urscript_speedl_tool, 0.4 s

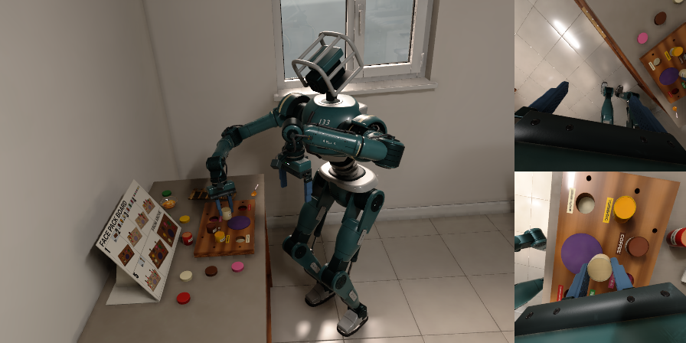R -215 929 1391, 10 97 -24, -92 0 -39, 38. L 64 666 1085, 0 100 0, -57 0 82, 110. Base. Camera 1017, -4 47 88, 100 9 0

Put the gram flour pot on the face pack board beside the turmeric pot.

speedl(in_tool([0.217, -0.005, 0.084, 0.05, -0.01, -0.20]), a=5) # right
rq_move(181) # right
speedl(in_tool([0.000, 0.000, 0.000, 0.00, 0.00, 0.00]), a=5) # left
rq_move(0) # left
set_base([0.000, 0.000, 0.000])
